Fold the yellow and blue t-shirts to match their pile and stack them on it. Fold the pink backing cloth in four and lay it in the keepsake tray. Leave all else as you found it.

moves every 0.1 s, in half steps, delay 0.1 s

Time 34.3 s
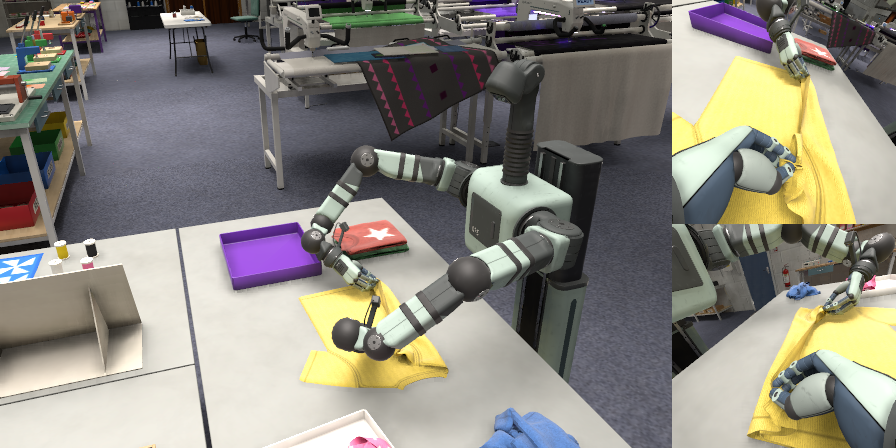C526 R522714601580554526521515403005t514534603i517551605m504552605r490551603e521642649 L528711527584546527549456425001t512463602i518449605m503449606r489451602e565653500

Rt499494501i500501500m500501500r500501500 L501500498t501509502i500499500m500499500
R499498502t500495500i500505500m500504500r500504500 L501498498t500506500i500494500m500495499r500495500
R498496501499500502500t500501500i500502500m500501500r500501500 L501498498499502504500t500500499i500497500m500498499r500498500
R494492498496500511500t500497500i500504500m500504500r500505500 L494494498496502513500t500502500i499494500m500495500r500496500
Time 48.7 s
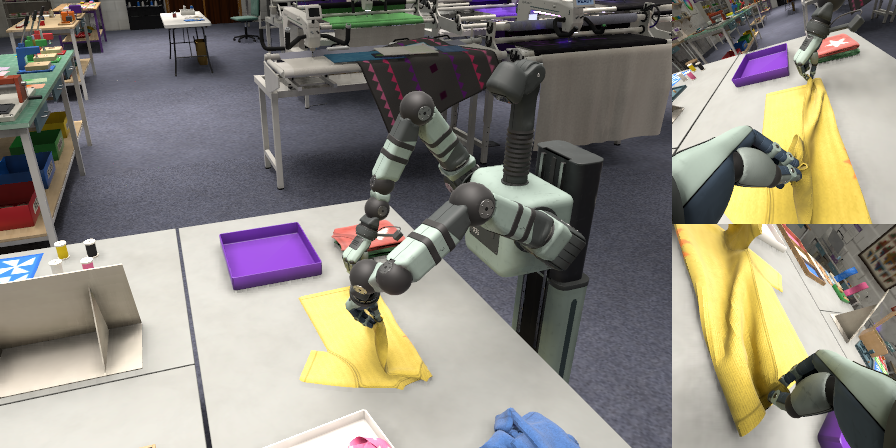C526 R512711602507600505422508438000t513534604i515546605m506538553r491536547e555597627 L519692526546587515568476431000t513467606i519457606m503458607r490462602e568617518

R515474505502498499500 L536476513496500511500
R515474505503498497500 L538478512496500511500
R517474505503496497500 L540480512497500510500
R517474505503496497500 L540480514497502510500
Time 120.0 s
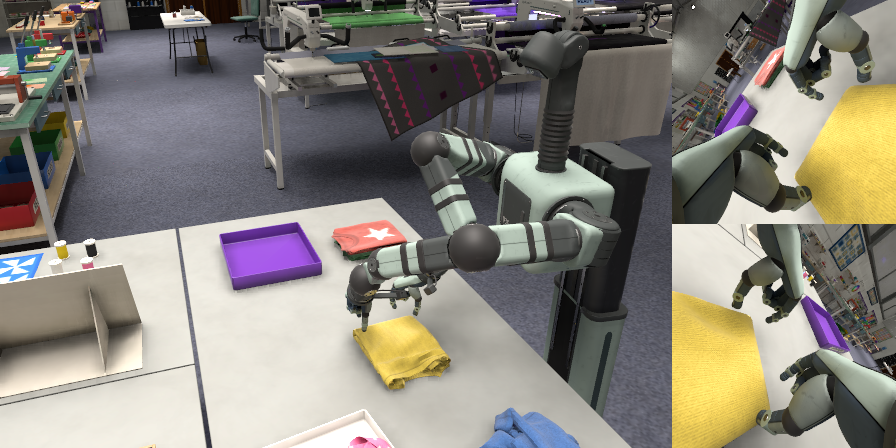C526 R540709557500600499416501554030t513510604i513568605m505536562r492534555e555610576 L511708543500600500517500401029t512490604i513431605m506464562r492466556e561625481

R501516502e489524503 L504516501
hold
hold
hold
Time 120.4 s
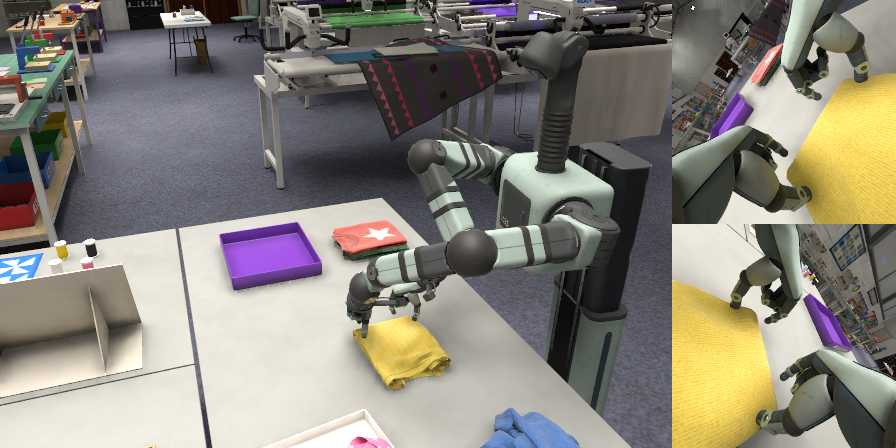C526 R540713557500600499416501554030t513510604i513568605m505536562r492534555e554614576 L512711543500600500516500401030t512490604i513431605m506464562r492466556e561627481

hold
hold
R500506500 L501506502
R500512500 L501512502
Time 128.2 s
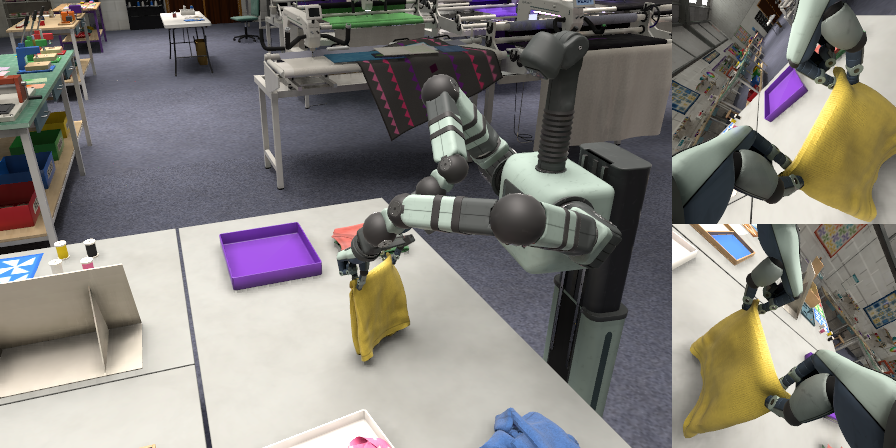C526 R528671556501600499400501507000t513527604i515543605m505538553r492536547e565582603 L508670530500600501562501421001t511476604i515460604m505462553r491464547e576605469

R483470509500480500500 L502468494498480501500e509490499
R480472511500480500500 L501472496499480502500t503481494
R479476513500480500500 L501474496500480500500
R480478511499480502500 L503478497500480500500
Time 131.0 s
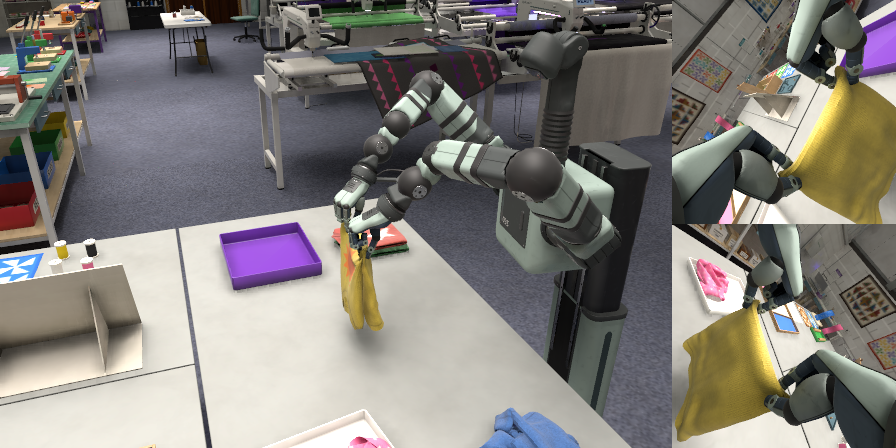C526 R505652560492600499429493430000t514527604i515543605m505538553r492536547e561586636 L511651527491600499599509495001t509475604i515461604m505462553r491464547e583588478

hold
hold
hold
hold
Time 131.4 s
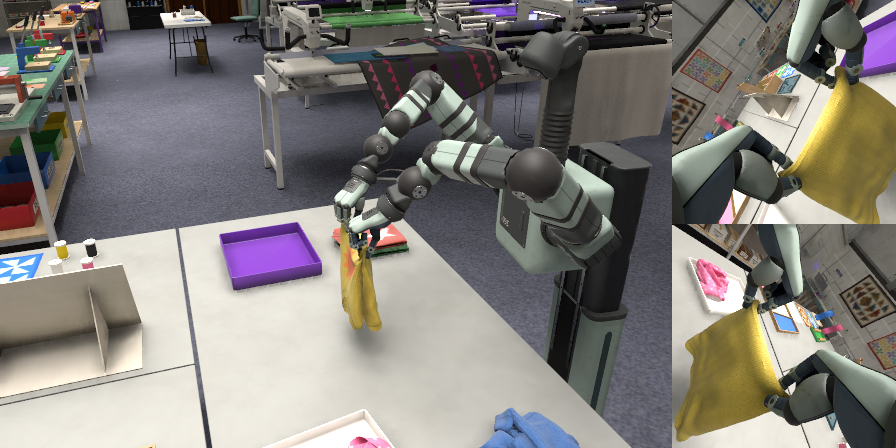C526 R505652560492600499429493430000t514527604i515543605m505538553r492536547e561586636 L511651527491600499599509495001t509475604i515461604m505462553r491464547e583588478

hold
hold
hold
hold
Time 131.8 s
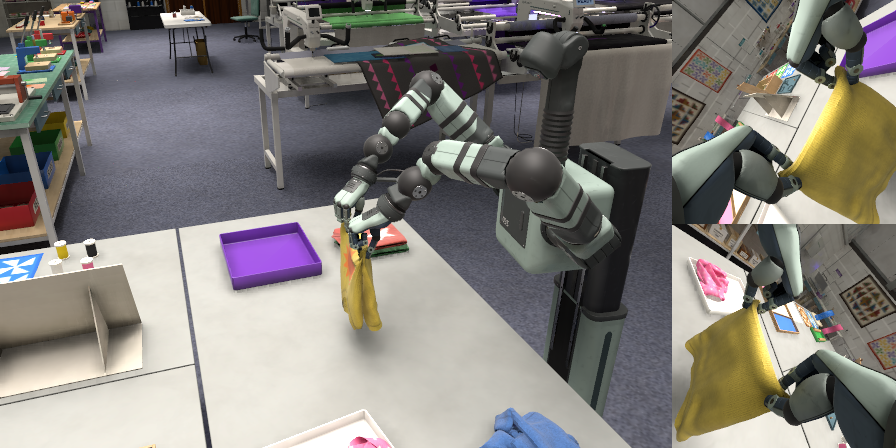C526 R505652560492600499429493430000t514527604i515543605m505538553r492536547e561586636 L511651527491600499599509494001t509475604i515461604m505462553r491464547e583588478

B500499500
B499495501
R501500502 B496489502
B494481504
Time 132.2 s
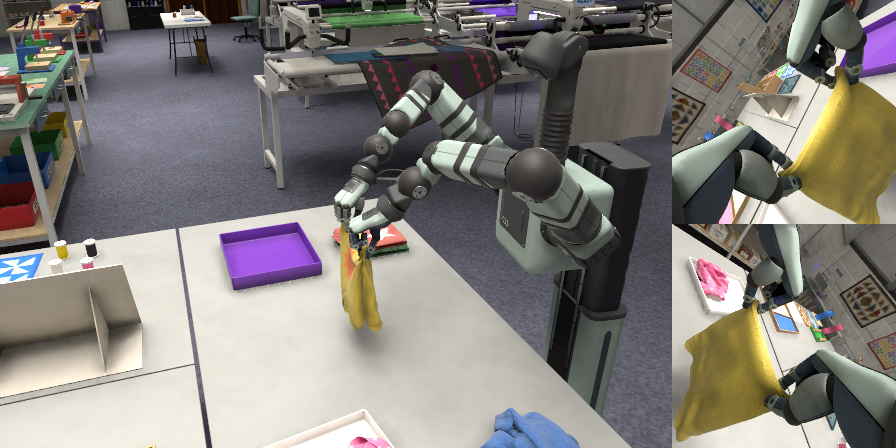C526 R505652561492600499429493430000t514527604i515543605m505538553r492536547e561586637 L511651528491600499599509495001t509475604i515461604m505462553r491464547e583588479

B492473505
B490467506
B488461507
B487455508
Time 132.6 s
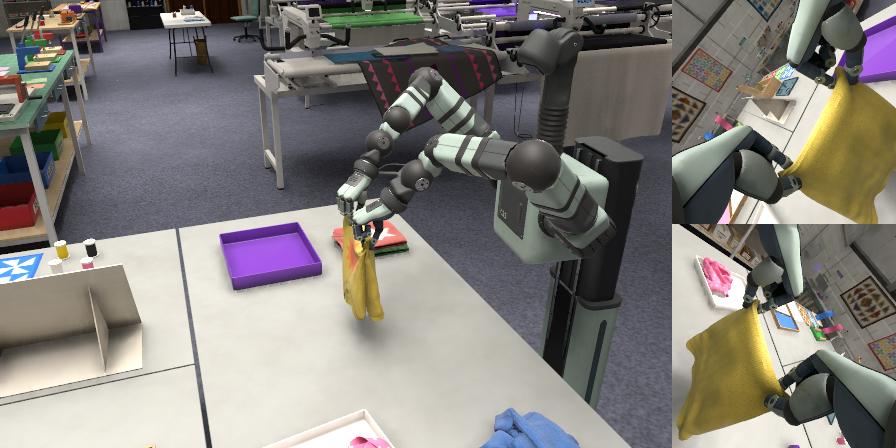C526 R507652572492600498431493428000t514527604i515543605m505538553r492536547e562586647 L514651539491600499600509496001t509475604i515461604m505462553r491464547e586588489

B485449509
B484445509
B483441510
B482438511
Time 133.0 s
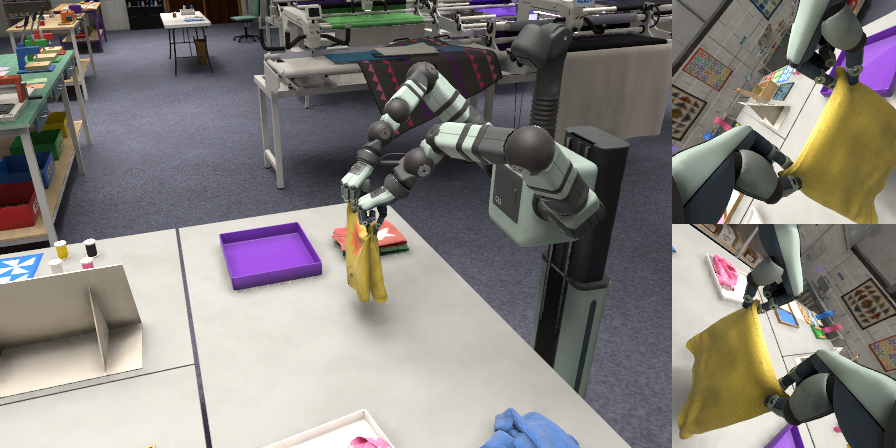C526 R510652592492600498433493427000t514527604i515543605m505538553r492536547e563586667 L518651559491600499600509499001t509475604i515461604m505462553r491464547e591588510

B481435512
B480433512
B480432512
B480432512
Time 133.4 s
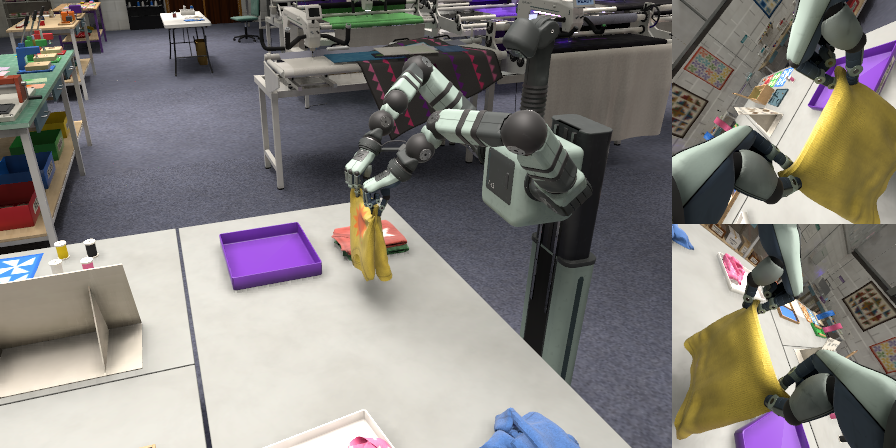C526 R513652617492600498435493424000t514528604i515543605m505538553r492536547e563586694 L522651585491600498600509503001t509475604i515461604m505462553r491464547e597588538

B481433512
B481434512
B481436512
B482439511
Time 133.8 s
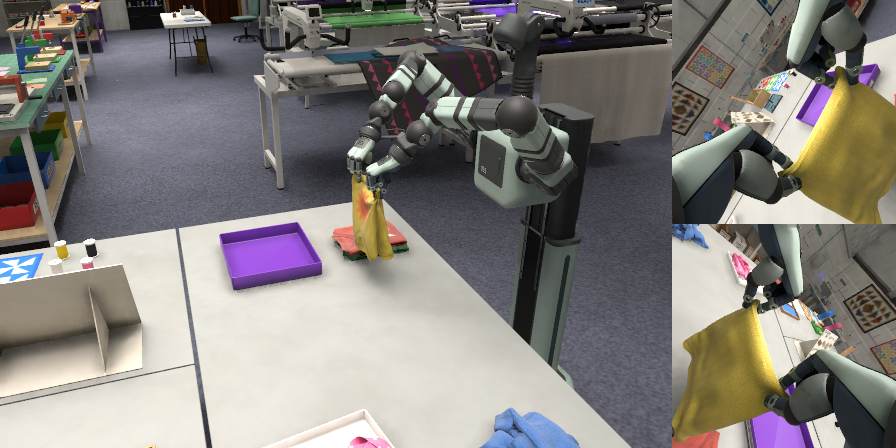C526 R515652643492600497438493422000t514528604i515543605m505538553r492536547e562586722 L525651612491600498599509506001t508475604i515461604m505462553r491464547e602588567

B484443510
B485448509
B486453508
B487458508
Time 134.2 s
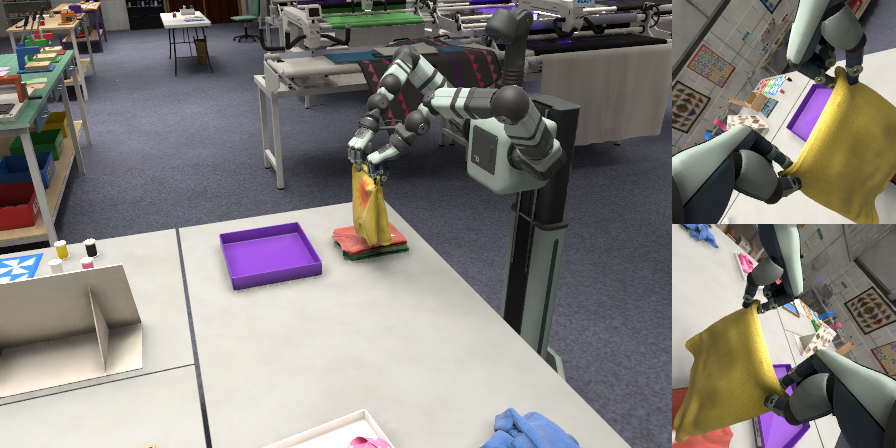C526 R516652665492600497440493420000t514528604i515543605m505538553r492536547e560586746 L527651634491600497599509509001t508475604i515461604m505462553r491464547e605588593

B489464507
B491470505
B493477504
B496485503
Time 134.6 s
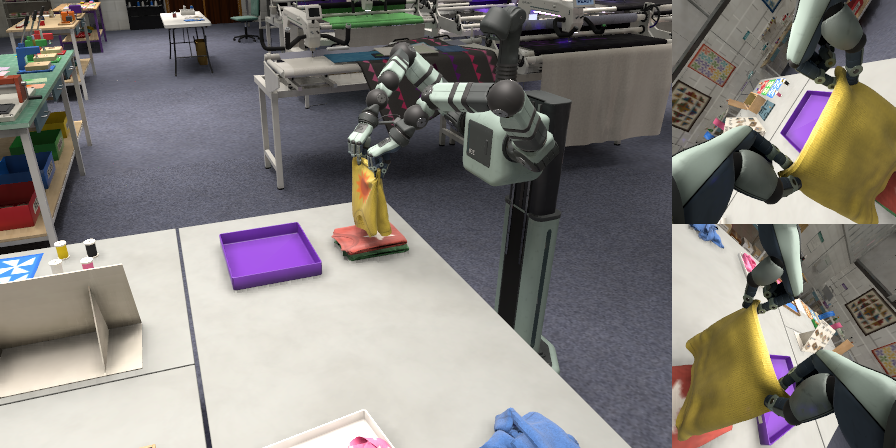C526 R516652678492600497442493419000t514528604i515543605m505538553r492536547e559586761 L528651647492600497599509511001t508475604i515461604m505462553r491464547e607588609

B498492501
hold
hold
hold
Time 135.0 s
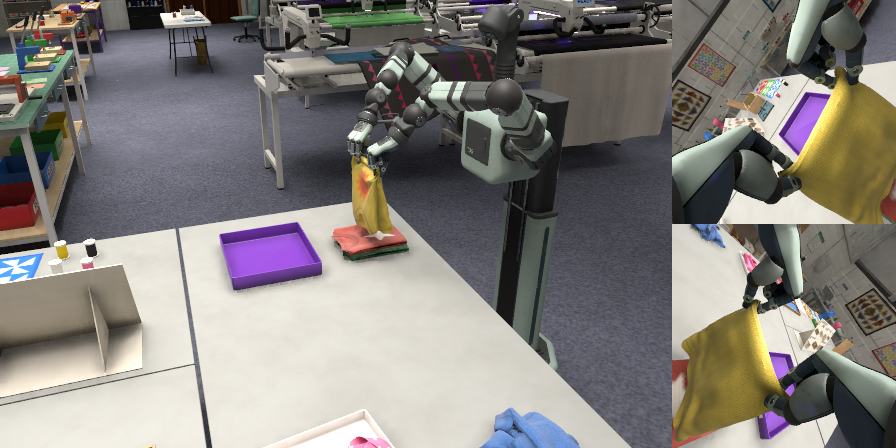C526 R516652681492600497442493419000t514528604i515543605m505538553r492536547e559586765 L528651650492600497599509512001t508475604i515461604m505462553r491464547e607589613

hold
hold
hold
hold
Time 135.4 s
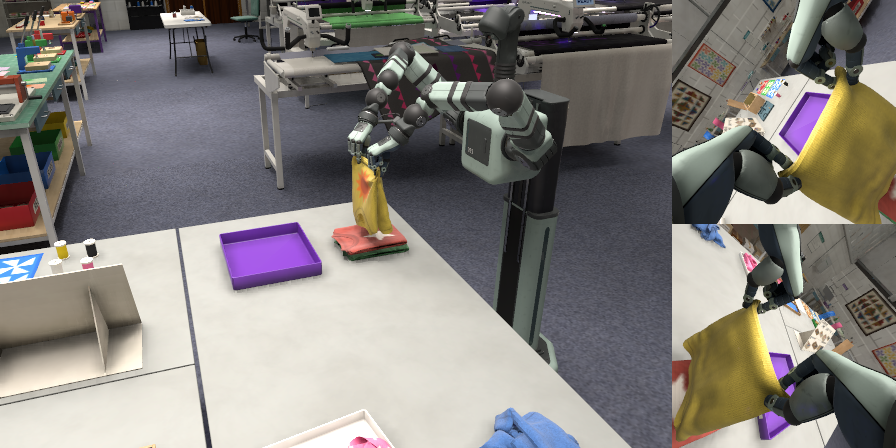C526 R516652681492600497442493419000t514528604i515543605m505538553r492536547e559586765 L528651650492600497599509512001t508475604i515461604m505462553r491464547e607588613

hold
R502498501500500500500 L502498501500500500500
hold
hold
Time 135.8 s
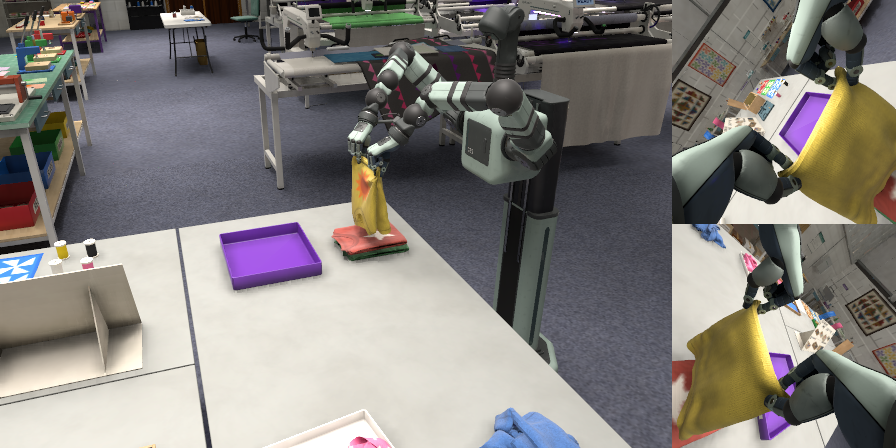C526 R516652680492600497443493418000t514528604i515543605m505538553r492536547e559586765 L528651650492600497599509512001t508475604i515461604m505462553r491464547e607588613

hold
hold
hold
hold
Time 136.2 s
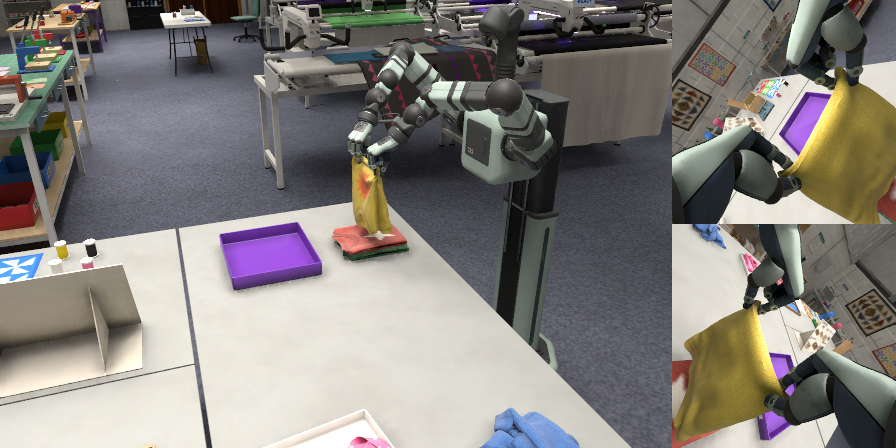C526 R516652680492600497443493418000t514528604i515543605m505538553r492536547e559586765 L528651650492600497599509512001t508475604i515461604m505462553r491464547e607588613

hold
hold
R476502497 L476502495500504500500
R450506491500502500500 L451506489500506500500
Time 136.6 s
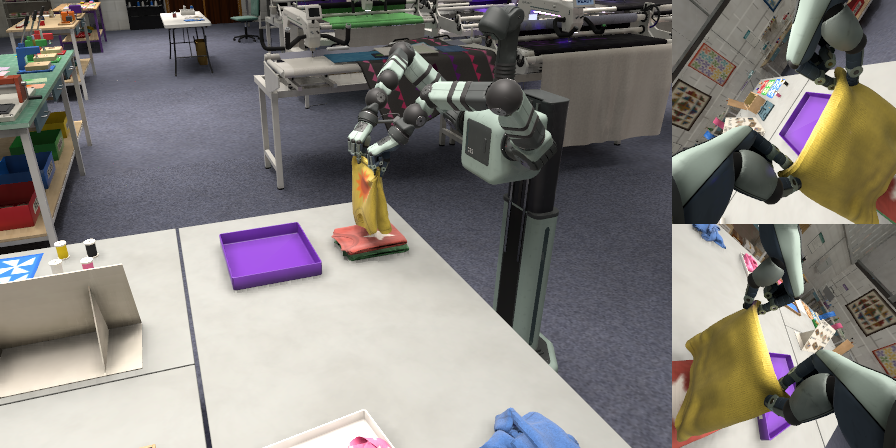C526 R516652680492600497443493418000t514528604i515543605m505538553r492536547e559586765 L527651650491600497599509512001t508475604i515461604m505462553r491464547e607588613

R440510490 L443512487500506500500
R442510493500502500500 L445512487500506500500
R447508494 L451508489500508500500
R453508496499502502500 L457506491499508502500
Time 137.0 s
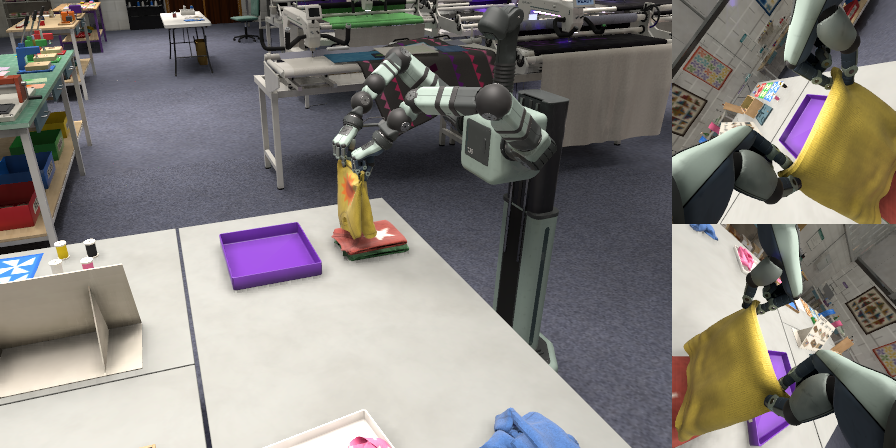C526 R503654678493600497442493419000t514528604i515543605m505538553r492536547e555590760 L515653647492600498599508507001t508475604i515461604m505462553r491464547e601592615

R457510495499504502500 L461510492499508502500
R462512495 L461514490500506500500
R466514496500502500500 L465514491500506500500
R470514497 L470514495499508502500
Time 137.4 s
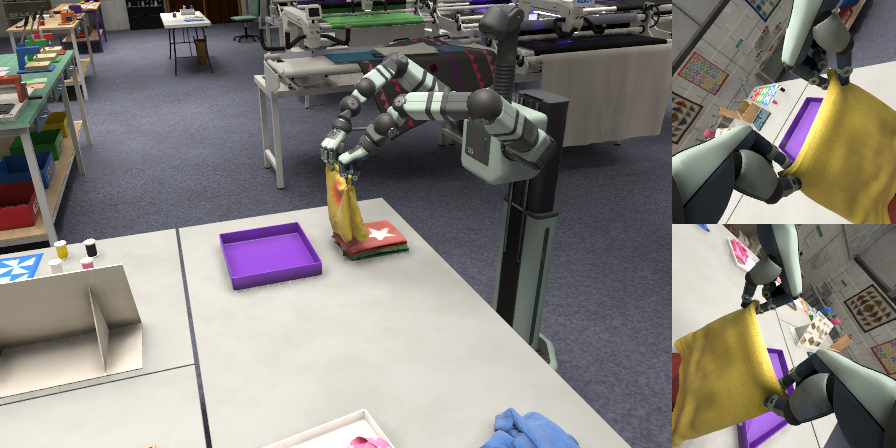C526 R494656676492600497441493420000t514528604i515543605m505538553r492536547e552593755 L506655645492600498600508503001t508475604i515461604m505462553r491464547e596595618

R476514497500502500500 L479514494499508502500
R482514497 L485514493500508500500
R488516498499504502500 L490518493500508500500
R489520501 L491522495499508502500
